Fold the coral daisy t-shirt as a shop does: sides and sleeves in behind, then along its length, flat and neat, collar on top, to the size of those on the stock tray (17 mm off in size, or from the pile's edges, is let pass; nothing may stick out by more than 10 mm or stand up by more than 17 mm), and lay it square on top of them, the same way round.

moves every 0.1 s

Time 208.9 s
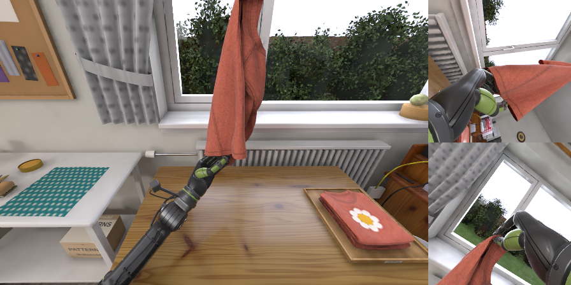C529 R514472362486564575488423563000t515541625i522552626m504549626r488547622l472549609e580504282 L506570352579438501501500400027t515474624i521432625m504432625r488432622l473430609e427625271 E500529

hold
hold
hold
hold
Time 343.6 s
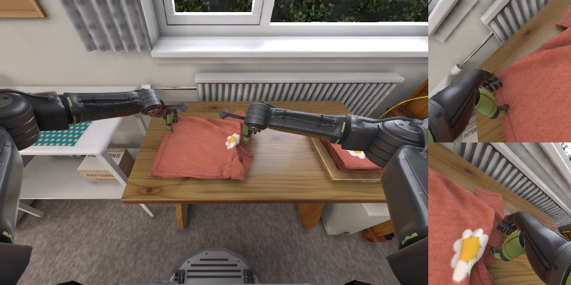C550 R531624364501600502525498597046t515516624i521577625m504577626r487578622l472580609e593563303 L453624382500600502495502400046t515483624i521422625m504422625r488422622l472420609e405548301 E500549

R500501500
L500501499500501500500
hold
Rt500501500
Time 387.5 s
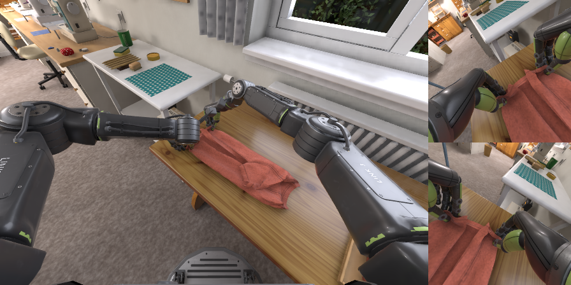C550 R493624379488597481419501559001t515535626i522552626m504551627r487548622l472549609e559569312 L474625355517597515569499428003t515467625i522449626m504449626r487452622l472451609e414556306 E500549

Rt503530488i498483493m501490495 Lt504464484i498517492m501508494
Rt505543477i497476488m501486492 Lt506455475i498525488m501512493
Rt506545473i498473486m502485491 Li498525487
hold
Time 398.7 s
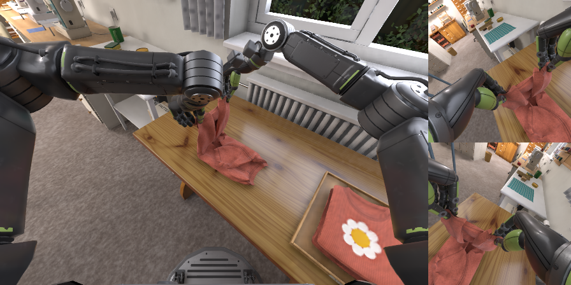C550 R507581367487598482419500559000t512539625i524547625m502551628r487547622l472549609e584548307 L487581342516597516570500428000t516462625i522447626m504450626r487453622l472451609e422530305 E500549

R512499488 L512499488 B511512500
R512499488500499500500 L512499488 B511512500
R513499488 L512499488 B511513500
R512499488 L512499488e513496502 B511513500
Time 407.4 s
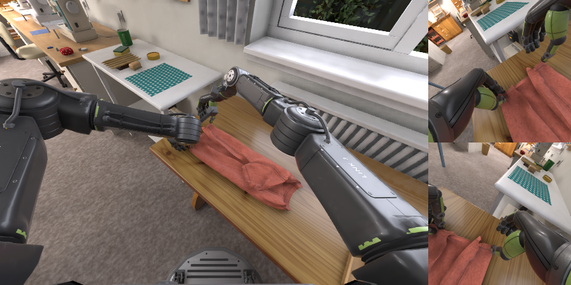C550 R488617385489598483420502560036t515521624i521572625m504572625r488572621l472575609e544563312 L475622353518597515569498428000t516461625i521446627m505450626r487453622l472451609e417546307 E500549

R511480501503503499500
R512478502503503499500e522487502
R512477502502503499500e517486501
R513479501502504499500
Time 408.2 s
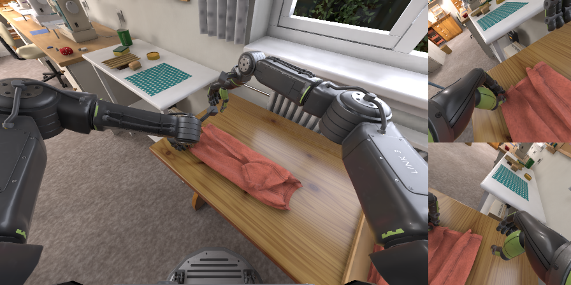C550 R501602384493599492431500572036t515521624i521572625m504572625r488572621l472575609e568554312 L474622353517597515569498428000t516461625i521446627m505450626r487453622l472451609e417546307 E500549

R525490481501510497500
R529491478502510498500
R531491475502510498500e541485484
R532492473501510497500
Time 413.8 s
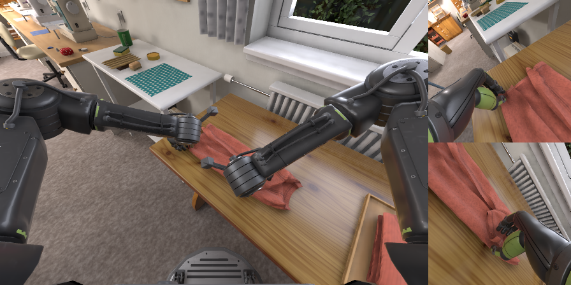C550 R529620310516598492544500590036t515521624i521572625m504572625r488572621l472575609e576538309 L474622353517597515569499428000t516461625i521446627m505450626r487453622l472451609e417546307 E500549

hold
Ri500496500m500495500r500495500l500494500
Rt500504500i500496500m500495500r500495500l500495500
Rt500504500i500496500m500495500r500495500l500495500
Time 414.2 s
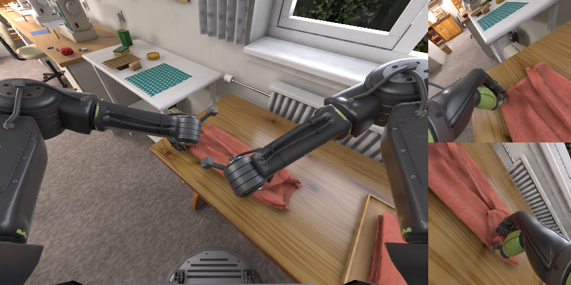C550 R529620309516598492544500590024t515527624i521567625m504566625r488566621l472568609e576538309 L474622353517597515569498428000t516461625i521446627m505450626r487453622l472451609e417546307 E500549

Ri500496500m500495500r500495500l501495500
Rt499504500i500495500m500495500r500495500l501495500
Rt499504500m500495500r500495500l500495500
Rt500504500i500495500m500494500r500495500l500496500
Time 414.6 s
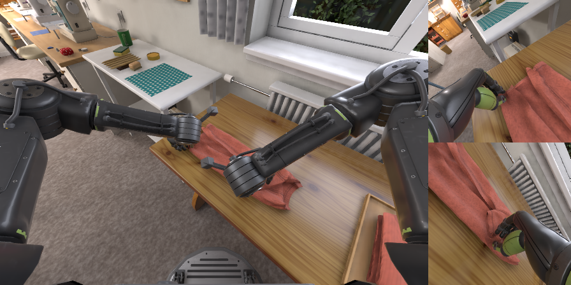C550 R529620310516598492544500590013t515532624i521562625m504559626r488559622l473561609e576538309 L474622353517597515569498428000t516461625i521446627m505450626r487453622l472451609e417546307 E500549

Rt500504500i500495500m500494500r500495500l500495500
Rt500504500i500495500m500494500r500495500l500495500
Rt500505500i500495500m500494500r500495500l500495500
Rt500505500i500495500m500494500r500495500l500495500
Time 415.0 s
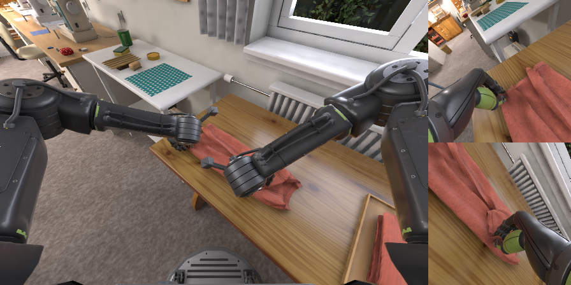C550 R529620310516598492544500590002t515537624i521556626m504552626r488553622l472555609e576538309 L474622353517597515569498428000t516461625i521446627m505450626r487453622l472451609e417546307 E500549

Rt500505500i500495500m500494499r500495500l500495500
Rt500506500i500494499m500496499r500495500l500495500
Rt500508499i500493498
Rt501511497m501496498
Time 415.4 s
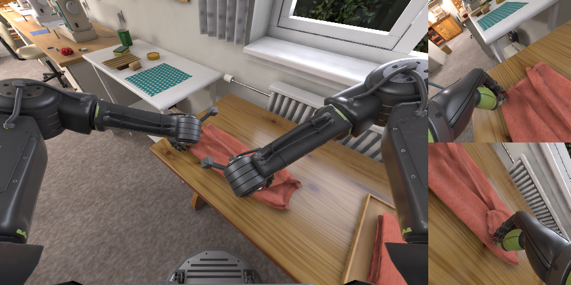C550 R529620310516598492544500590000t515538626i521553626m503549626r488548622l472549609e576538309 L474622353517597515569499428000t516461625i521446627m505450626r487453622l472451609e417546307 E500549

Rt503527488i499485494m501491495
Rt505541477i498477489m502487493
Rt506544473i496475487m502486492
hold
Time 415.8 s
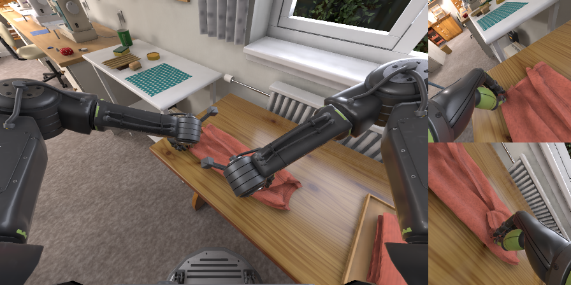C550 R529620310516598492544500590000t515541625i522553626m502548626r488546622l472548609e576538309 L474622353517597515569498428000t516461625i521446627m505450626r487453622l472451609e417546307 E500549

Ri497474487
hold
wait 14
R502497500
R503495501
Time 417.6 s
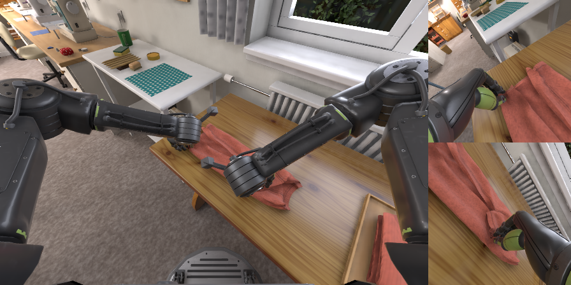C550 R530620310516598492544500590000t515541625i522553626m503548626r488546622l472548609e577538309 L474622353517597515569498428000t516461625i521446627m505450626r487453622l472451609e417546307 E500549

R504493502
R505491503
R505490504
R506490504
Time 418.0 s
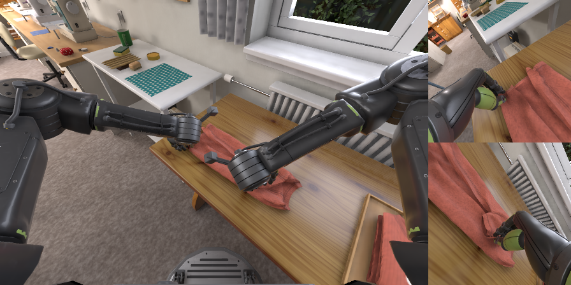C550 R532617311516598492544500590000t515541625i522553626m503548626r488546622l472548609e580536308 L474622353517597515569498428000t516461625i521446627m505450626r487453622l472451609e417546307 E500549

R506490505
R506490505
R507491505
R507492504
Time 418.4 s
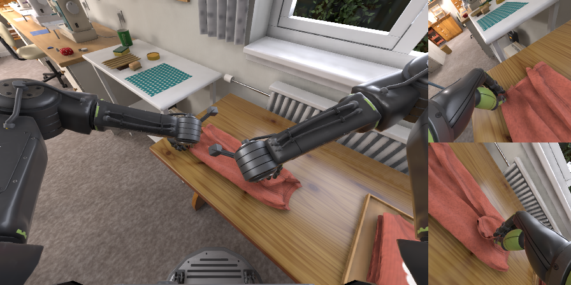C550 R535613314516598492544500590000t515541625i522553626m503548626r488546622l472548609e585533305 L474622353517597515569498428000t516461625i521446627m505450626r487453622l472451609e417546307 E500549

R505493503
R504495502
R502497501
hold
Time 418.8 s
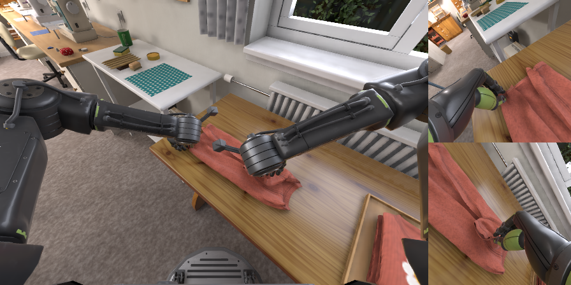C550 R536611315516598492544500590000t515541625i522553626m503548626r488546622l472548609e587532304 L474622353517597515569499428000t516461625i521446627m505450626r487453622l472451609e417546307 E500549

hold
hold
hold
R502496501500500501500
R505492503
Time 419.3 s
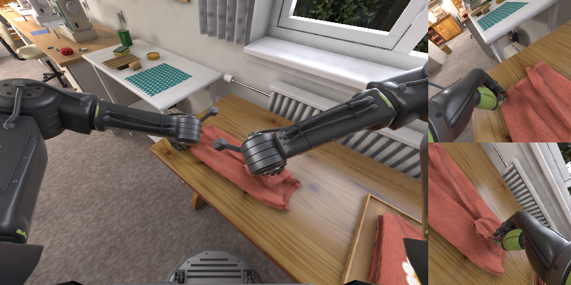C550 R537610316515599492544500590000t515541625i522553626m503548626r488546622l472548609e588531303 L474622353517597515569498428000t516461625i521446627m505450626r487453622l472451609e417546307 E500549

R507488505501500501500
R508486506501500502500e513490489
R509486507501500502500
R510486508501500502500
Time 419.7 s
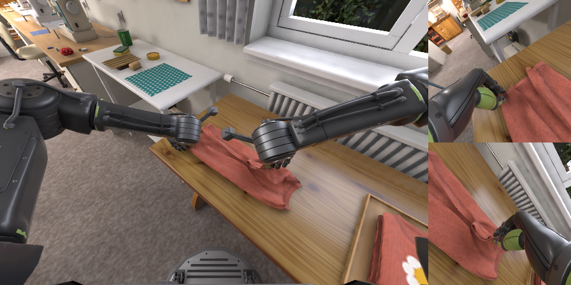C550 R541605319513599493544500590000t515541625i522553626m503548626r488546622l472548609e594528299 L474622353517597515569499428000t516461625i521446627m505450626r487453622l472451609e417546307 E500549

R511486509502500502500
R511487510502500502500
R512488511502500503500
R513489512502500503500
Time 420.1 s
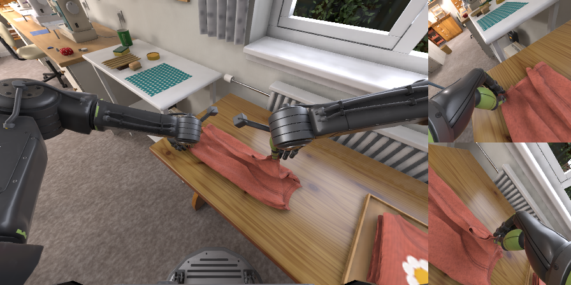C550 R546600324509600496544500590000t515541625i522553626m503548626r488546622l472548609e602527293 L474622353517597515569499428000t516461625i521446627m505450626r487453622l472451609e417546307 E500549

R513491512502501503500
R513492512502502503500
R512493511502502503500
R512494511502502503500
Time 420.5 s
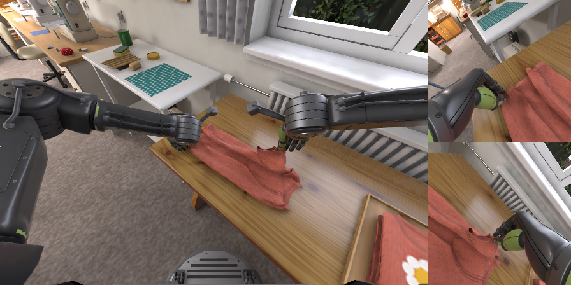C550 R551597330504600498547500589000t515541625i522553626m503548626r488546622l472548609e608528287 L474622353517597515569499428000t516461625i521446627m505450626r487453622l472451609e417546307 E500549

R511495511502502503500
R510496509
R509498508501501502500
R506499506501501502500e505500495
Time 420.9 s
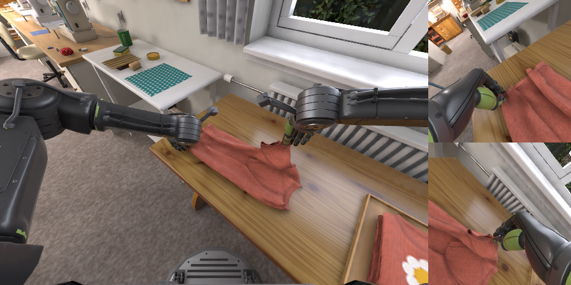C550 R555596335500600499548500588000t515541625i522553626m503548626r488546622l472548609e612530284 L474622353517597515569499428000t516461625i521446627m505450626r487453622l472451609e417546307 E500549

R503499502
R501498500
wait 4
R498499499
hold
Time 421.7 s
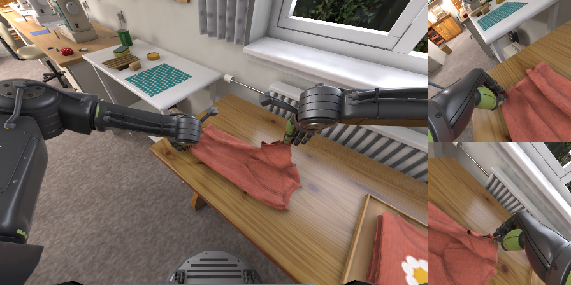C550 R556596335500600500548500588000t515541625i522553626m503548626r488546622l472548609e613529283 L474623353517597515569499428000t516461625i521446627m505450626r487453622l472451609e417546307 E500549

R498499499
hold
hold
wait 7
R497501497
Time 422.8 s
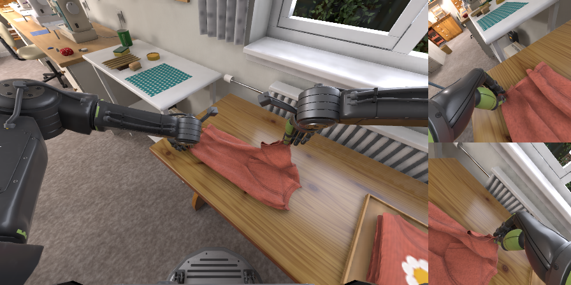C550 R555596335500600500548500588000t515541625i522553626m503548626r488546622l472548609e613529283 L474623353517597515569499428000t516461625i521446627m505450626r487453622l472451609e417546307 E500549

R494503493500500499500
R491505490500500498500
R489507489501500498500
R489508488501500498500
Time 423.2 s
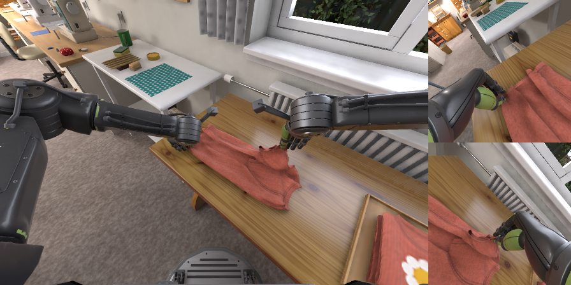C550 R552599332502600500548499587000t515541625i522553626m503548626r488546622l472548609e610530286 L474623353517597515569499428000t516461625i521446627m505450626r487453622l472451609e417546307 E500549

R488510487500500497500
R488511487500500497500
R487511486500500497500
R487512486500501496500
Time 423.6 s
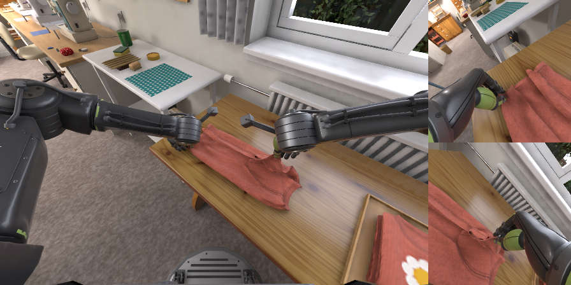C550 R547604326506600501548496588000t515541625i522553626m503548626r488546622l472548609e604530292 L474623353517597515569499428000t516461625i521446627m505450626r487453622l472451609e417546307 E500549

R487513486501501496500e478502518
R487514486502501496500e474503519
R488513487502502496500
R489512488501502496500
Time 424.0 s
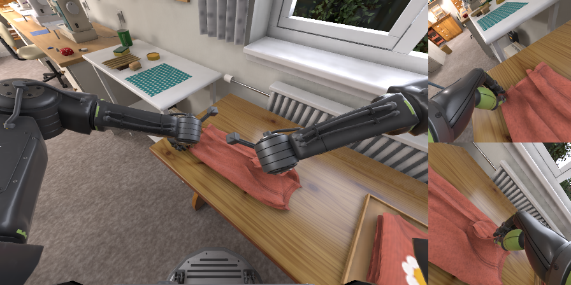C550 R542610320512599503550491586000t515541625i522553626m503548626r488546622l472548609e594532301 L474623353517597515569499428000t516461625i521446627m505450626r487453622l472451609e417546307 E500549

R490512489501501496500
R491512490501501497500
R493510491501501497500
R494508493500501497500
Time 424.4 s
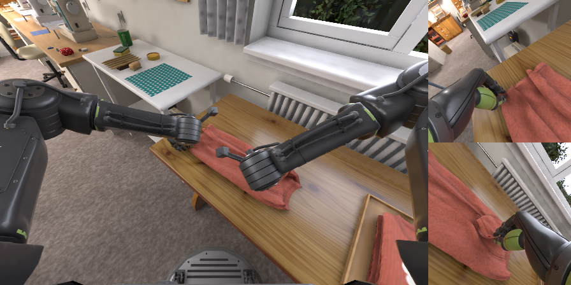C550 R539615316517598504551487585000t515541625i522553626m503548626r488546622l472548609e584537306 L474623353517597515569499428000t516461625i521446627m505450626r487453622l472451609e417546307 E500549

R495507495500501498500
R497503497
hold
R500499499
hold
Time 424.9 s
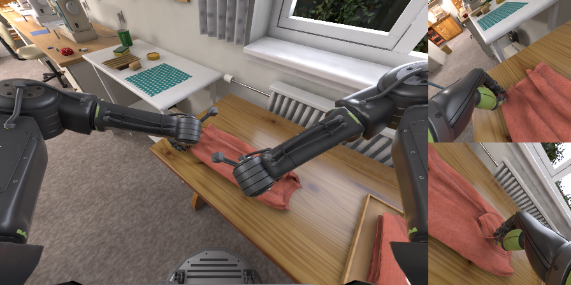C550 R538617315519598504551487585000t515541625i522553626m503548626r488546622l472548609e581539308 L474623353517597515569499428000t516461625i521446627m505450626r487453622l472451609e417546307 E500549

hold
hold
R501499499
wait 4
R499500499t505538478i497478489m502491494r499503500l500503501
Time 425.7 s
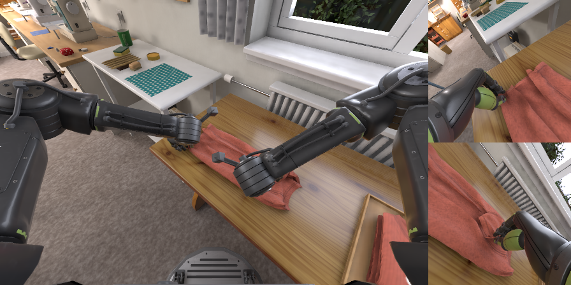C550 R538617315519598504551487585000t515541625i522553626m504548626r488547622l472549609e582539308 L474623353517597515569499428000t516461625i521446627m505450626r487453622l472451609e417546307 E500549

R499500498499500500500t502515492i499497497m500505498r499511501l498513502
R498499497499500501500t499486499i499515499m499518500r499522502l499524501
R498499497499500501500t498475501i499520499m497523500r500521500l501521500
R498499497499500501500t499472501i499521499m499520500r501513499l502512499
